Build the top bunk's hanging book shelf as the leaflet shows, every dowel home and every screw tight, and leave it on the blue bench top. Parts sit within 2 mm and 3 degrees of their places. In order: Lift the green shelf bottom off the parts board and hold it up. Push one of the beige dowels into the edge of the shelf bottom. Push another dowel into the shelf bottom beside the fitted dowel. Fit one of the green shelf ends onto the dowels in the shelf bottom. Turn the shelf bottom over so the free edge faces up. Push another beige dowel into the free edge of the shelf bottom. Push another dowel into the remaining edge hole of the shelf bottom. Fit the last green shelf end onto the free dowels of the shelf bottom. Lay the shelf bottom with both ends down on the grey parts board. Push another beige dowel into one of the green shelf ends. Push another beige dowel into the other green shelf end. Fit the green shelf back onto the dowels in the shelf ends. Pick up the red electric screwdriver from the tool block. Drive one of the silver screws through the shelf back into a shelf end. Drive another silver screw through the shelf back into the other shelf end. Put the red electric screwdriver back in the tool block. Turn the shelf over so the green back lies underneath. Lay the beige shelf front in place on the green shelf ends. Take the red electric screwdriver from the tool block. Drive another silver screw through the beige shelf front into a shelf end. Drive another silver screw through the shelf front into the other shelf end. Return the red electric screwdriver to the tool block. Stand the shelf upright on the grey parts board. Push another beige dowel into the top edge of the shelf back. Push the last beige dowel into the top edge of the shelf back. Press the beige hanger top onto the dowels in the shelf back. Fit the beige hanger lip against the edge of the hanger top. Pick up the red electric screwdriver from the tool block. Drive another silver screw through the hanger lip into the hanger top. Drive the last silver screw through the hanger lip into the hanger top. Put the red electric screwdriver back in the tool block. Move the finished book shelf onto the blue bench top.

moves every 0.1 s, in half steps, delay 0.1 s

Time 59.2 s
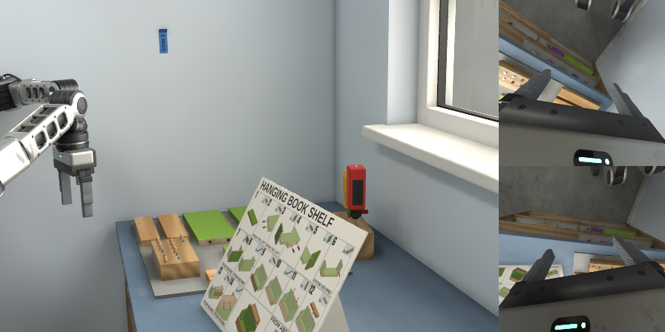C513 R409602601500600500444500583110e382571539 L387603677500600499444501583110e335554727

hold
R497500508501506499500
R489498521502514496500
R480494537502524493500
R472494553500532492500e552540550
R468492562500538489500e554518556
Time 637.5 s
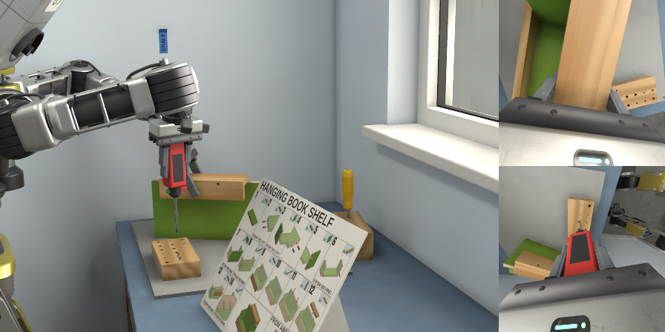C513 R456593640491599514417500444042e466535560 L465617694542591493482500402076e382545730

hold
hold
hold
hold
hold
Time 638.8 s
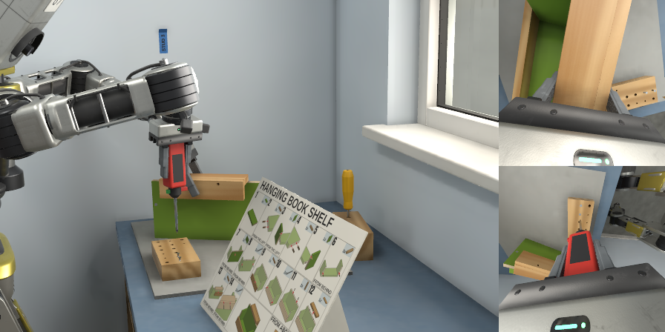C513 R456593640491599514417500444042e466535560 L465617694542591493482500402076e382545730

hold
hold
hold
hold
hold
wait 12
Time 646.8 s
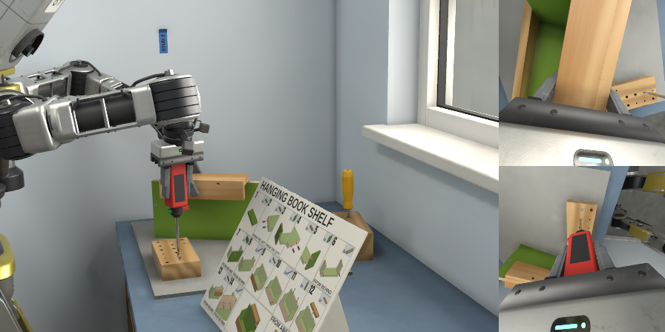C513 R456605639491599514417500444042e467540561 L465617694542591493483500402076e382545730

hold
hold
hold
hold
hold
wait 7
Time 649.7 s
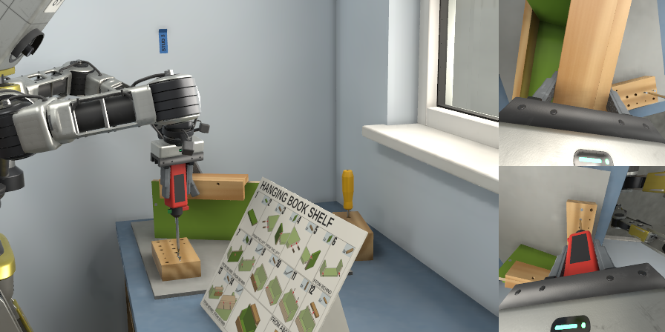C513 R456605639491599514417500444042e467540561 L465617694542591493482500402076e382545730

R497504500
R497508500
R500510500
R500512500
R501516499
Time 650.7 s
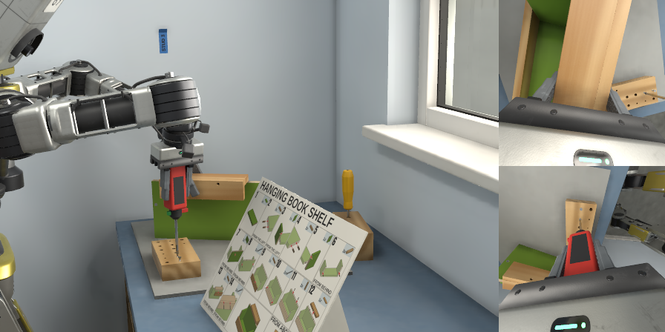C513 R456606640490598514417500444042e467541561 L466617694542591493482501402076e382545730

hold
hold
hold
hold
hold
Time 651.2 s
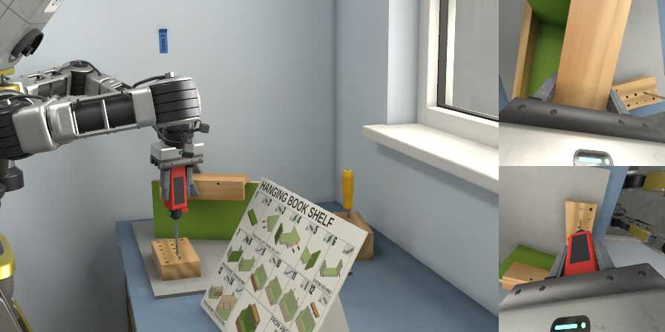C513 R456606640490598515417500444042e467541561 L465617694542591493482501402076e382545730

hold
hold
hold
hold
hold
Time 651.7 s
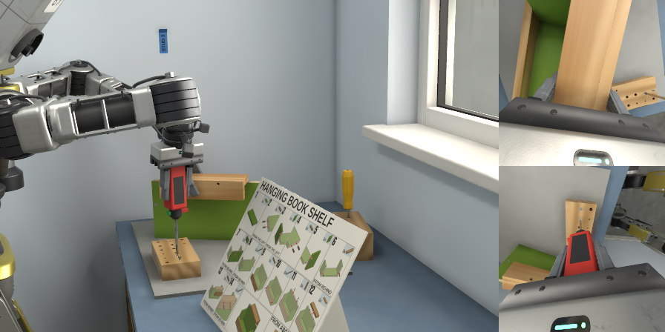C513 R456606640490598515417500444042e467541561 L465617694542591493482501402076e382545730

hold
hold
hold
hold
hold
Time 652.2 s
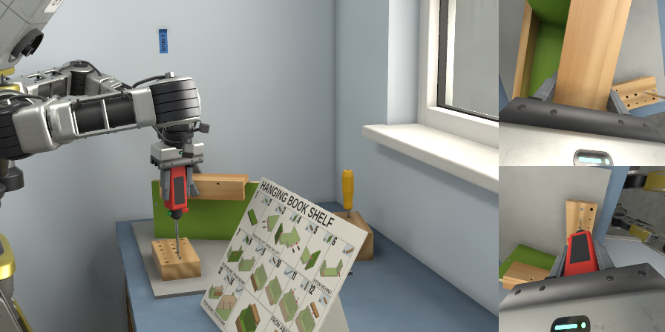C513 R456606640490598515417500444042e467541561 L465617694542591493482501402076e382545730

hold
hold
hold
hold
hold
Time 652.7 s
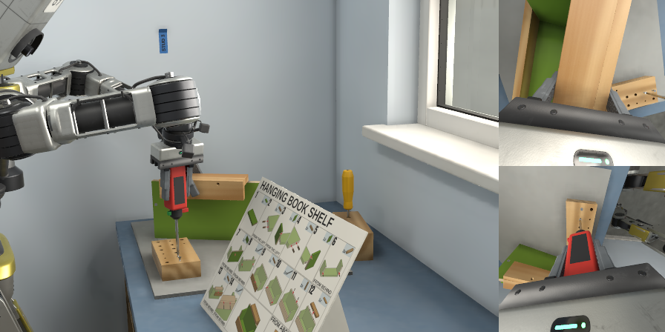C513 R456606640490598515417500444042e467541561 L465617694542591493482501402076e382545730

hold
hold
hold
hold
hold
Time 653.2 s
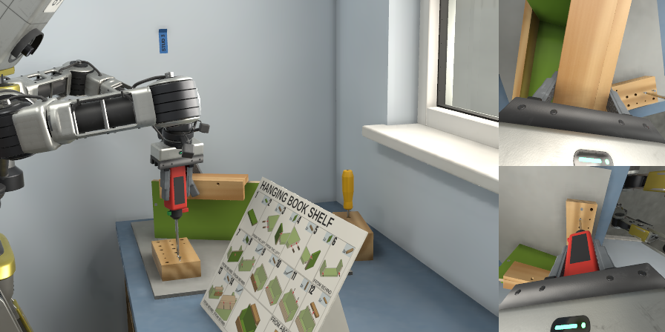C513 R456606640490598515417500444042e467541561 L465617694542591493482501402076e382545730

hold
hold
hold
hold
hold
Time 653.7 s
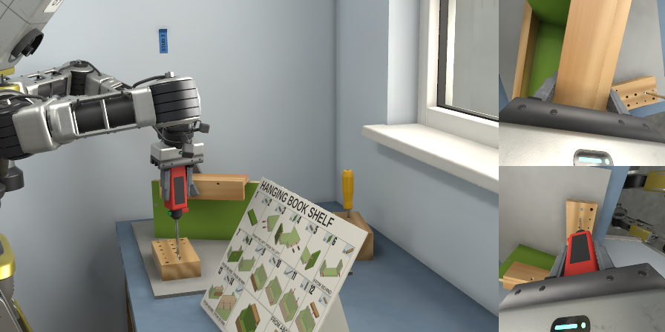C513 R456606640490598515417500444042e467541561 L465617694542591493482500402076e382545730

hold
R500518497
hold
hold
hold
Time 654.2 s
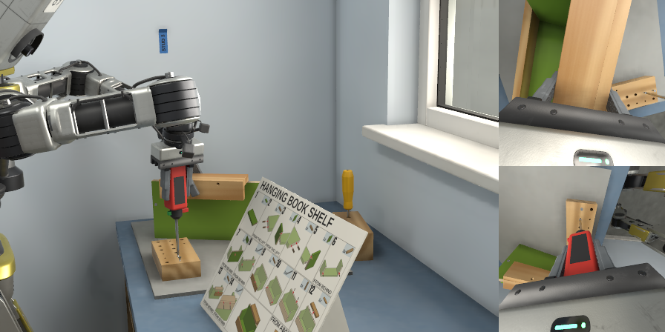C513 R456606640490598514417500444042e467541561 L465617694542591493482501402076e382545730

hold
hold
hold
hold
hold
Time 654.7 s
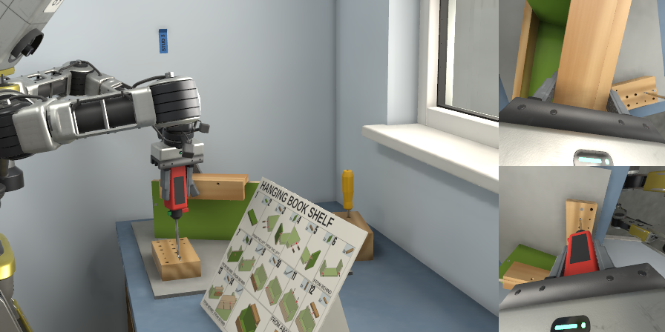C513 R456606640490598515417500444042e467541561 L465617694542591493482500402076e382545730

hold
hold
hold
hold
hold
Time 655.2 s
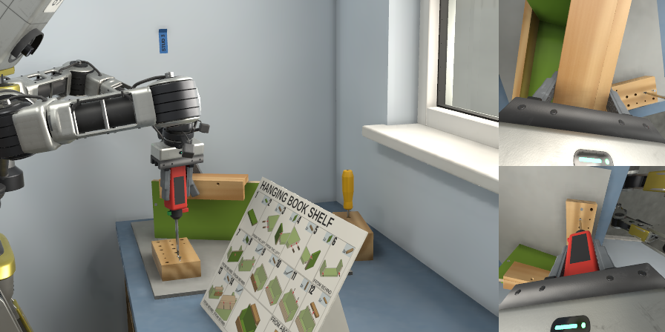C513 R456606640490598515417500444042e467541561 L465617694542591493482500402076e382545730

hold
hold
hold
hold
hold
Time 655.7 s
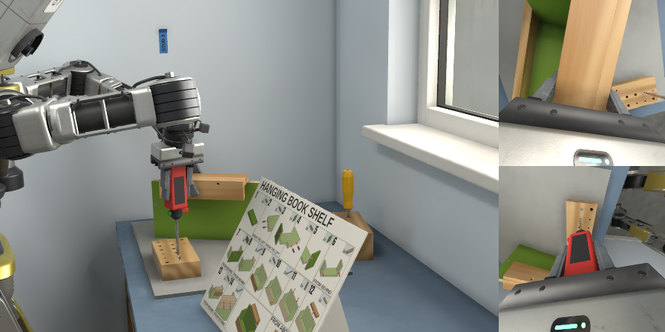C513 R456606640490598515417500444042e467541561 L465617694542591493482500402076e382545730

hold
hold
hold
hold
hold
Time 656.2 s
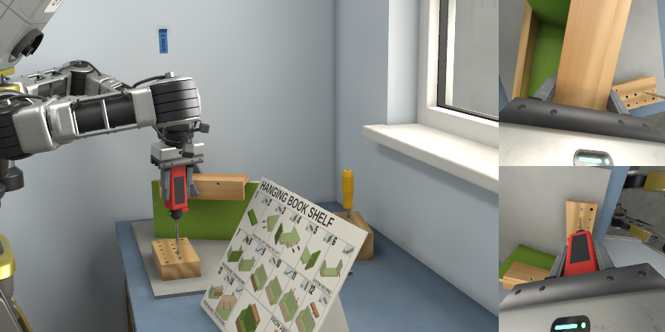C513 R456606640490598515417500444042e467541561 L465617694542591493482500402076e382545730

hold
hold
hold
hold
hold
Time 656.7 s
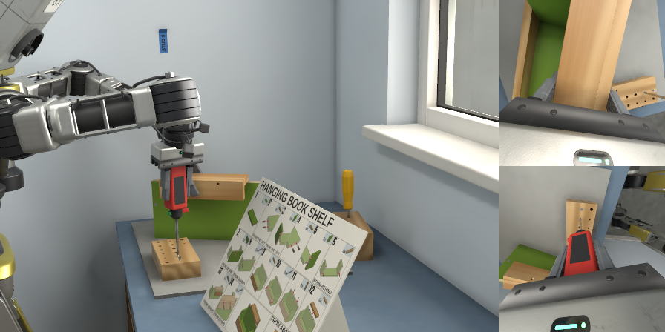C513 R456606640490598515417500444042e467541561 L465617694542591493482500402076e382545730

R500506497
R500494497
R499482499
R500470500
R500460500
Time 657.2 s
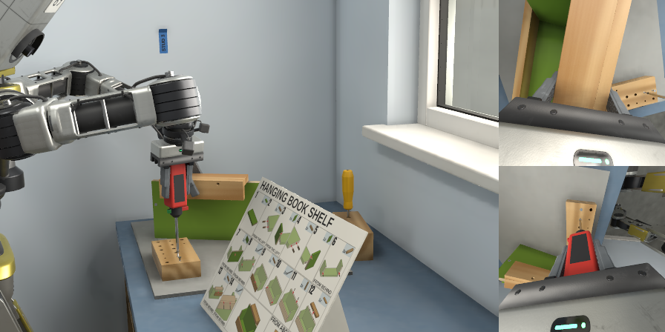C513 R456603639490599514417499444042e467540561 L465617694542591493482500402076e382545730

R500456500
R500456500
R500460500e494474500
R500474500e496480498
hold
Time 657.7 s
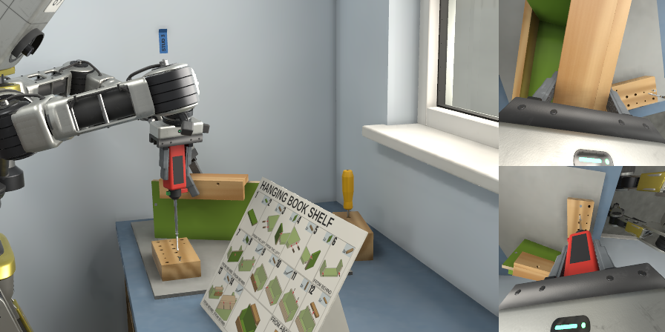C513 R456593639490599514417500444042e466535560 L465617694542591493482500402076e382545730

hold
hold
hold
hold
hold
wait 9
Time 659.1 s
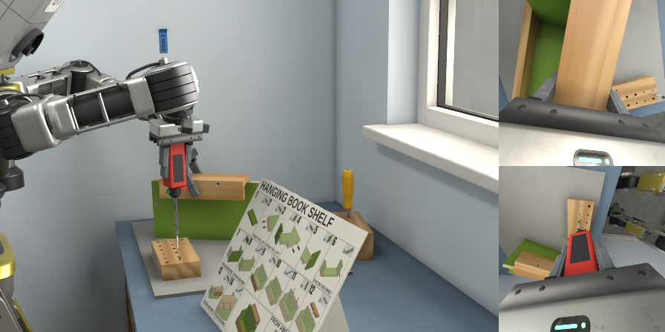C513 R456593639490599514417499444042e466535560 L465617694542591493482500402076e382545730

hold
hold
hold
hold
hold
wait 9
